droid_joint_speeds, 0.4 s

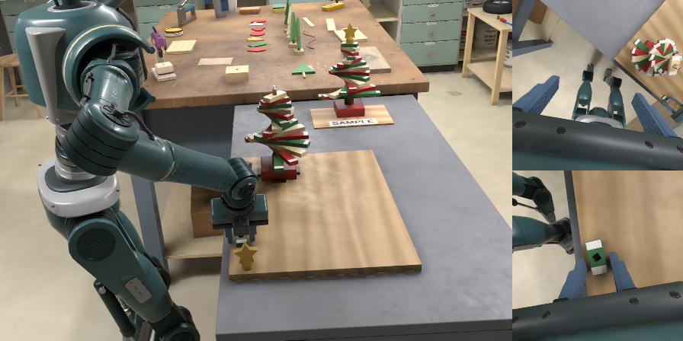R joints 82 110 -122 127 -87 42 -63, 224 -362 38, 15 40 -90, 93 -36 -1, 35. L joints 113 30 -75 94 -66 114 -107, 402 111 430, 0 0 -100, 0 -100 0, 110. Torso joints 460. Base. Camera -139 -1273 708, 36 81 -47, 90 -44 -7

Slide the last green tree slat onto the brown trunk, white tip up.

[0.00, 0.01, 0.04, 0.02, 0.02, 0.04, 0.01, 0.85, 0.00, 0.00, 0.00, 0.00, 0.00, 0.00, 0.00, 0.00, 0.000, 0.000, 0.000, 0.000]
